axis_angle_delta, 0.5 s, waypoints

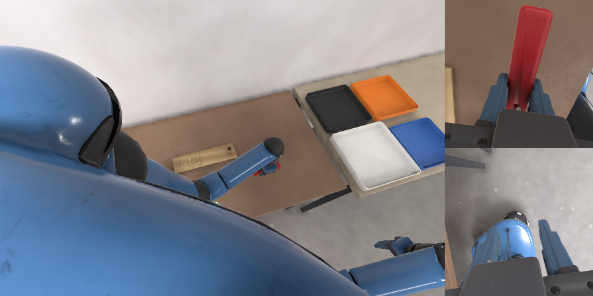R 351 -451 1004, 9 -6 -99, -50 -86 0, 50. L 443 39 914, 0 0 -100, -68 -73 0, 29. Base. Camera 85 32 1746, 39 23 -89, 51 -86 0

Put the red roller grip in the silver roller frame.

right position: 0.0 0.0 0.0
left position: -0.6 0.3 0.0; rotation: -0.21 -0.48 0.85 0.1; gripper: 0.0
base: 0.0 0.0 0.0
